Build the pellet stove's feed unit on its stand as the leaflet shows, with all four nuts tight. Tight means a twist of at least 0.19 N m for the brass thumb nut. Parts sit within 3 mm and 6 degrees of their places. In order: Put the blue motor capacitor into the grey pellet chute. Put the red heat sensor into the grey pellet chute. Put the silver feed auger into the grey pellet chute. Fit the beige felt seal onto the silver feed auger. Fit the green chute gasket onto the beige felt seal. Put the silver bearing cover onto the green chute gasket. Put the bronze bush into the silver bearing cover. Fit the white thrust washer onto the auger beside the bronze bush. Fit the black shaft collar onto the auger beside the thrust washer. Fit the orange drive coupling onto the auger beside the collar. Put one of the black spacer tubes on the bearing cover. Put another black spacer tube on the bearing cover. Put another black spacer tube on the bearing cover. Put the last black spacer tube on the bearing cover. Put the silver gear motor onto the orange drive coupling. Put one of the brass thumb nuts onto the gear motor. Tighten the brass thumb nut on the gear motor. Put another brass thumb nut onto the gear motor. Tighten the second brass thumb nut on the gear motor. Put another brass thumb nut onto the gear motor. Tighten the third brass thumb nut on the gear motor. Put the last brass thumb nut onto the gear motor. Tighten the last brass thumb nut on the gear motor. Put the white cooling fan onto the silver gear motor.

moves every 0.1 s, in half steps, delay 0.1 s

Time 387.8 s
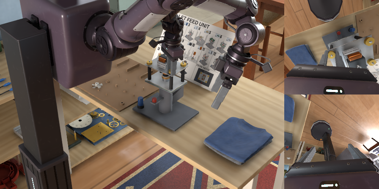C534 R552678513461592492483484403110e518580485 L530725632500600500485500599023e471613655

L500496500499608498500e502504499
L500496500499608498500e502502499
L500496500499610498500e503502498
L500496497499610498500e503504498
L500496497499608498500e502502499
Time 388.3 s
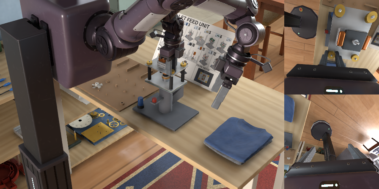C534 R552678513461592492483484403110e518580485 L530725632500600500577500564023e471613655

L499496498499608498500e503504498
L499496498499608498514e502504499
L499496498499594498509
L499496498500572500500
L498496497500542500500
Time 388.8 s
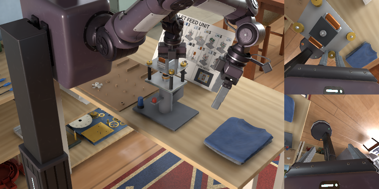C534 R552678513461592492483484403110e518581485 L531725632500600500598500480025e472611653

hold
hold
hold
hold
hold
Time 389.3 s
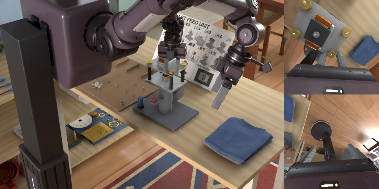C534 R552678513461592492483484403110e518581485 L531724632500600500596500473032e472610653

hold
L497500500500470500500
L497500500500438500500
L497498502500414500500
L497498502500400500500
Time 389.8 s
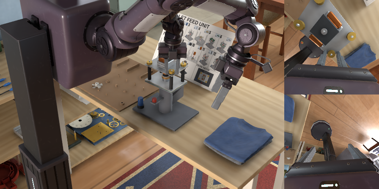C534 R552678513461592492483484403110e518581485 L531724632500600499599500514032e471614656

L497498502500394500500
L496500501500392500500
L497500500500390500500
L497498500502390499500
L497498500502392499500
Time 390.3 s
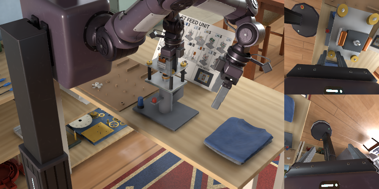C534 R552678513461592492483484403110e518581485 L531724632500600500539500592032e470623661

L496498501500392500500
L496498501500392500500e501522502
L496500501500392500500e502510499
L497500500500392500500e502502499
L497498500500390500500e502502499
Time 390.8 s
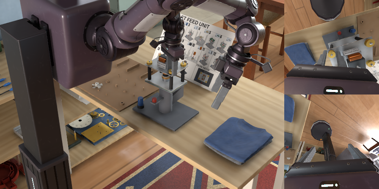C534 R552678513461592492483484403110e518581485 L531725632500600500441500581032e469628662

L497496500500390500500e505500494
L496498501500392500500e502502499
L497500500500392500500e505502494
L497500500500390500500e505500494
L497498500500392500500e505504494
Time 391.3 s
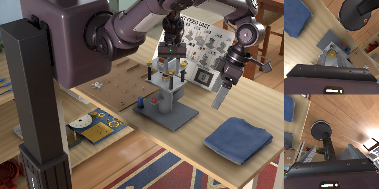C534 R552678513461592492483484403110e518580485 L531725632500600500400500490032e469627662

L496500501500392500500e502502499
L496500501500390500500e502502499
L496498501500390500500e504500495
L496498501500392500500e504496495
L497498500500392500500e505504494
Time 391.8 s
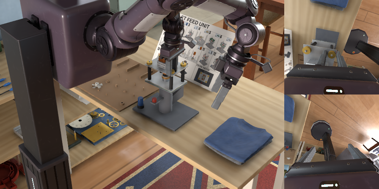C534 R552678513461592492483484403110e518581485 L531725632500600500457500410032e469627663

L497498500500392500500e505500494
L496500501500394500500
L496498501500406500500
L496498501500432500478e502516499
L497498500500488500500
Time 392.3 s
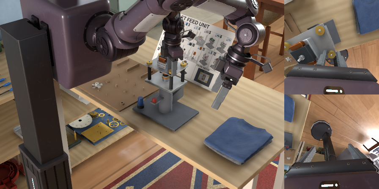C534 R552678513461592492483484403110e518581485 L531725632499600500543500410032e468630663

L497498500500544500500
L497498500500582500500
L497498500499602498500e508470487
L497498500499608498500
L497498500500608500500
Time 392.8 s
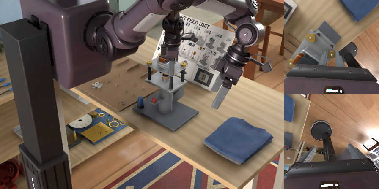C534 R552678513461592492483484403110e518581486 L531725632500600500472500404023e469624661

L497498500500610500500
L497498500500610500500e509468481
L497498500500608500500
L497498500500608500500
L497498500499608498500e508470477
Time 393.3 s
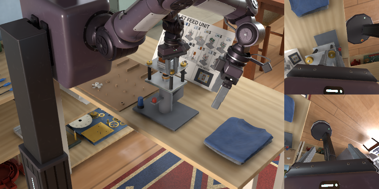C534 R552678513461592492483484403110e518580485 L531725632499600501403500476023e471616657

L497498500499610498500e505480484
L497498500500610500500e502494493
L498498501502608499500e503504498
L498498501499608498500e503502498
L498498501499608498500e503504498
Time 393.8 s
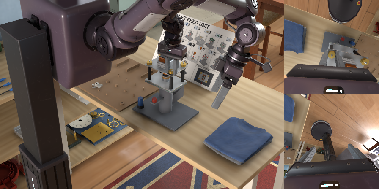C534 R552678513461592492483484403110e518580485 L531725632500600500430500571023e471613655

L498498501500610497500e503504498
L498498501500610497500e502500496
L498498501499610498500e504500495
L498498501500608500500e503504498
L500498500499608498500e502502499
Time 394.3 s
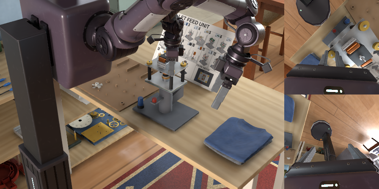C534 R552678513461592492483484403110e518580485 L530725632500600500525500597023e471613655

L500498500499608498500e503504498
L500498500499610498500e503504498
L500498500499610498500e503504498
L499498498500608500500e503504498
L499498498500606500514
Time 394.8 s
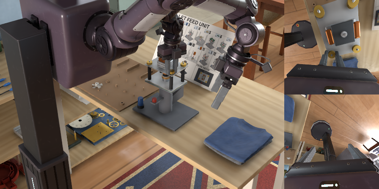C534 R552678513461592492483484403110e518580485 L530725632500600500596500528023e471613655

L499498498499592498509e505488486
L499498498499574498500
L499498498500542500500
hold
hold
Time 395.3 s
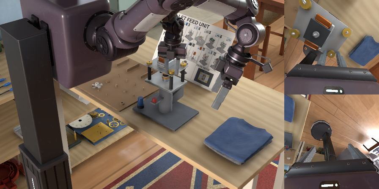C534 R552678512461592492483484403110e518580485 L531725632500600500596500473032e472610652

hold
hold
hold
hold
L497498500500472500500
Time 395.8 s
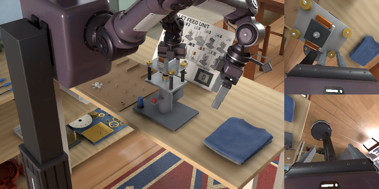C534 R552678513461592492483484403110e518580485 L531725632500600500596500474032e472610652

L496498501500440500500
L496498501500414500500
L497498502500398500500
L497500500499392498500
L497500500500392500500
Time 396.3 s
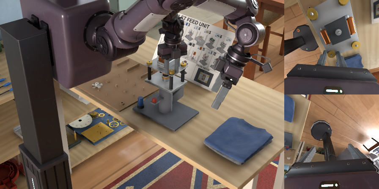C534 R552678513461592492483484403110e518580485 L531725632500600499585500552032e470617658

L497500500500392500500
L497498500502392499500
L496498501500392500500
L496498501500392500500
L496500501500390500500
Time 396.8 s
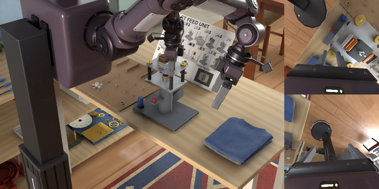C534 R552678513461592492483484403110e518580485 L531725632500600500499500600032e469626662

L497500500500390500500e503514498
L498498501500392500500e505504494
L497498500500392500500e504498495
L496500498500392500500e502500499
L497498500500392500500e505502494
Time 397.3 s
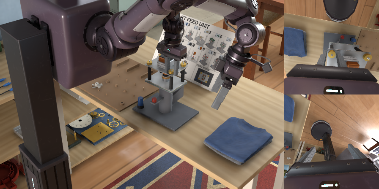C534 R552678513461592492483484403110e518581485 L531725632500600500414500551032e469627662

L497498502500390500500e505502494
L496500501500390500500e502502499
L496498501500392500500e504500495
L497498500500392500500e505502494
L497498500500392500500e503506498
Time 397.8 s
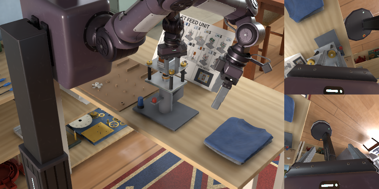C534 R552678513461592492483484403110e518581486 L531725632500600500413500451032e469627662

L497500500500392500500e503502498
L496500501500390500500e504500495
L497498500500390500500e505498494
L497498500500392500500
L497498500500394500500e503504498
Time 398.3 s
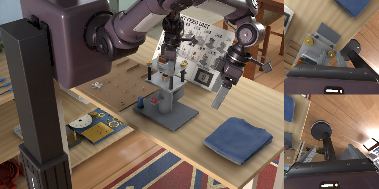C534 R552677513461592492483484403110e518580485 L531724632499600500497500400032e469628663

L494500502500408500500
L496498501500432500478e502506499
L496500501500488500500
L497498500500544500500
L497498500500582500500
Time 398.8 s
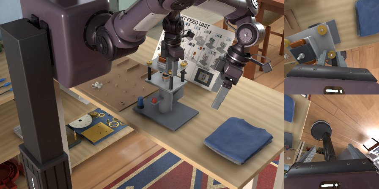C534 R552678513461592492483484403110e518580485 L531725632499600500529500404024e469628662

L497498500499600498500e508474487
L497498500499606498500
L497498500500608500500
L497498500500610500500e509468481
L497498500500610500500
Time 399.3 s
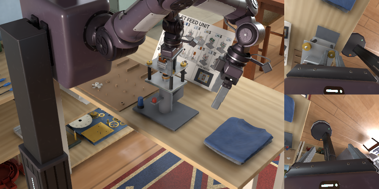C534 R552678513461592492483484403110e518580485 L531725632499600500436500423023e470620659

L498498501500608500500
L498498501500608500500e508470477
L498498501499608498500
L498498501499608498500e504490489
L500498500502608499500e503504498
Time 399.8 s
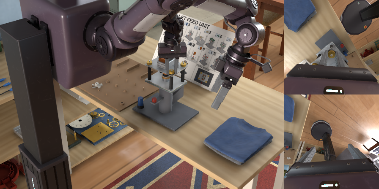C534 R552678513461592492483484403110e518581486 L531725632500600500401500515023e471613655

L500498500502608499500e503504498
L500498500499608498500e503504498
L499498498499608498500e502502499
L499498498499608498500e503504498
L499498498499608498500e503504498
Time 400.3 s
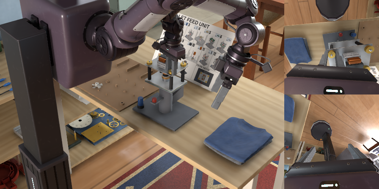C534 R552678513461592492483484403110e518580485 L531725632500600500462500593023e471613655

L497498500499608498500e502502499
L497498500500608500500e503504498
L497498500500610500500e503504498
L497498500499610498500e503504498
L497498500499608498500e503504498
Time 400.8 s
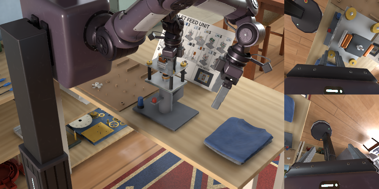C534 R552678513461592492483484403110e518580485 L531725632500600500559500580024e471613655

L496498501500606500500e504502495
L497498502500594500500e503506498
L497498502500574500500
L498498501500542500500
hold
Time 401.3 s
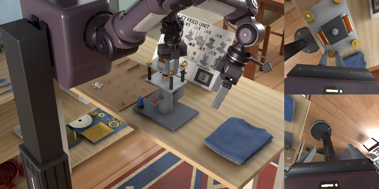C534 R552678513461592492483484403110e518580485 L531725632500600499598500519023e471612654

hold
L497498500500518500500
L497498500500534500500e502512503
L497498502500526500500
L497498502
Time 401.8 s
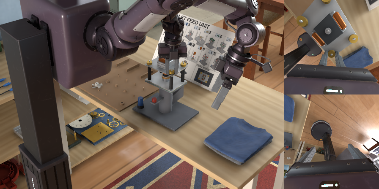C534 R552678512461592492483484403110e518580485 L530725632499600499600501503023e471613655

hold
hold
L497498502500518497500
L497498502500534497500
L498498501500526500500
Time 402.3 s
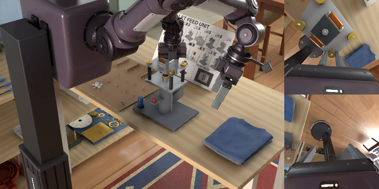C534 R552678513461592492483484403110e518580485 L530725632500600499600500490024e471612655

hold
hold
L499498498500518500500
L499498498500532500500
L500498500500524497500
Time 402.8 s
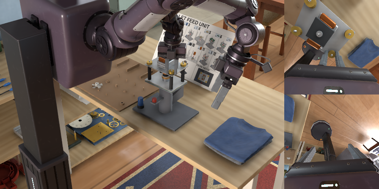C534 R552678513461592492483484403110e518580485 L530725632499600499597501475023e472611653

hold
L500498500500502500500
hold
hold
L500498500499518498500
L500498500499534498500
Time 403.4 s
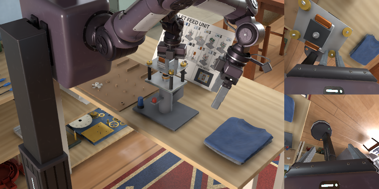C534 R552678513461592492483484403110e518580486 L530725632499600499595500469023e472610653

L500498500500526500500
hold
hold
L499498498500518497500
L499498498500534497500
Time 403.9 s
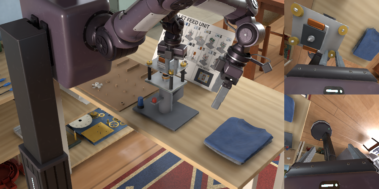C534 R552678513461592492483484403110e518580485 L530725632499600499589501455023e472609652

L499498498500526500500
hold
hold
L497498500499500498515
L497498500499500498509
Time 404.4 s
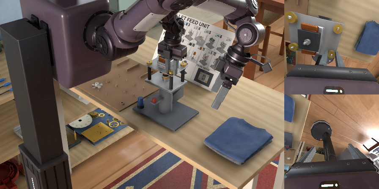C534 R552678513461592492483484403110e518580485 L530725632499600500581500442023e472608651

hold
hold
hold
hold
L496500501500496500500
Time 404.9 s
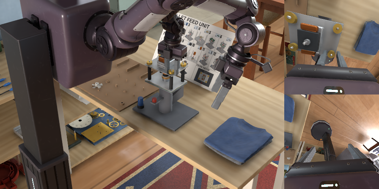C534 R552678513461592492483484403110e518580485 L531725632500600499581500442032e472608651

L496500501500474500500
L496498501500446500500
L497498502500424500500
L498500501500410500500
L497500500500402500500
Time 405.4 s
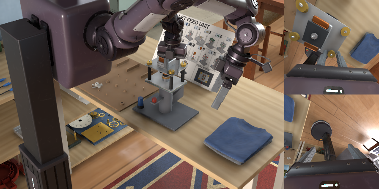C534 R552678513461592492483484403110e518580485 L531725632500600499599500483032e471612655

L496498501500402500500
L496498501500402500500
L497498500500404500500
L497500500500418500500
L497500500500440500478
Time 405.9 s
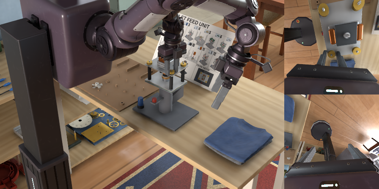C534 R552678513461592492483484403110e518580485 L531725632500600499573500568032e470620660

L497498500500490500500
L496498501500540500500
L496500501502574499500
L497500500502590499500
L498498501500584500500
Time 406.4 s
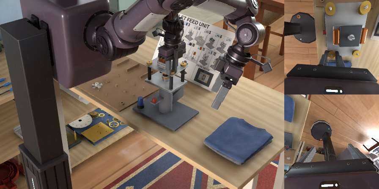C534 R552678512461592492483484403110e518580485 L530725632500600500586500551024e471617658

L498498501500568500500
L497498500499538498500
L497498500499512498500
hold
hold
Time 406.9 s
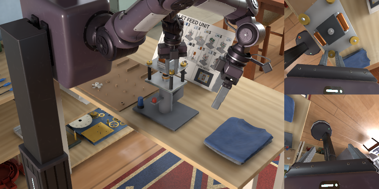C534 R552678513461592492483484403110e518580485 L531725632500600499599500513023e471615656

L497498500500502500515
L497498500500500500510
L497498500500500500500
hold
hold
hold
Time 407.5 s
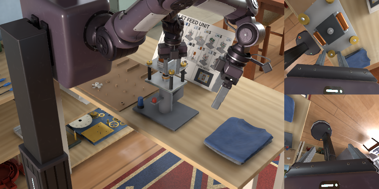C534 R552678513461592492483484403110e518580485 L531725632500600499599500513038e471615656

hold
L496500501500500500505
hold
hold
L496498501500500500467
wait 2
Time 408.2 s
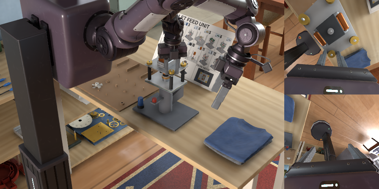C534 R552678513461592492483484403110e518580485 L530725632500600499599500513033e471615656

hold
hold
hold
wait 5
L497498500500506500500
L497498500500520500500
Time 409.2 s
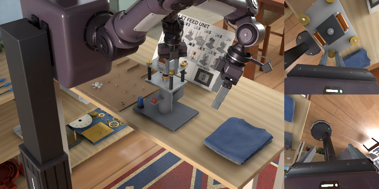C534 R552678513461592492483484403110e518580485 L531725632500600499599500511023e471615656

L497498500500530500500
L497498500500498500500
hold
hold
hold
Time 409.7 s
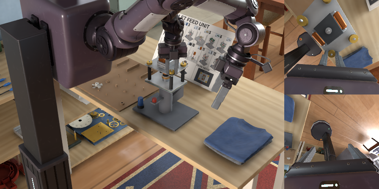C534 R552678513461592492483484403110e518580485 L531725631499600499600501507023e471614656

hold
L497498500500500500514
L497498500500500500513
hold
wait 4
L496500501500498500500
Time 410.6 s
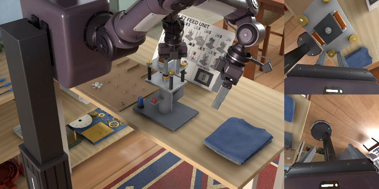C534 R552678513461592492483484403110e518580485 L531725631499600499600501507036e471614656

L494500502500496500500
hold
L497498502
hold
hold
